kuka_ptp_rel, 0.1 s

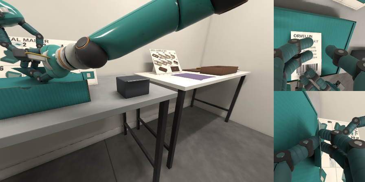R joints 119 18 -99 84 137 19 -29, 485 333 127, 22 96 -17, 20 12 97, 0, tips 0 -6 145, 12 7 146, -12 5 147. L joints 125 97 -95 88 -61 72 -36, 562 388 179, 24 -29 -93, 58 -72 37, 18, tips 0 18 145, 12 -17 146, -12 -18 146. Torso joints 386. Base. Head 0 19. Camera 189 0 152, 95 0 -33, 0 -100 0

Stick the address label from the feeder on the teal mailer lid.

R: PTP_REL {A1 1.42, A2 -0.10, A3 -0.54, A4 -0.62, A5 2.94, A6 -2.87, A7 1.78}
L: PTP_REL {A1 -1.28, A2 1.32, A3 -0.21, A4 2.20, A5 0.49, A6 -3.16, A7 0.25}
L: GRIP(2.2)
L: SET_thumb({thumb_x 0.0, thumb_y 1.4, thumb_z 0.4})
L: SET_middle({middle_x 0.0, middle_y -1.1, middle_z 0.3})
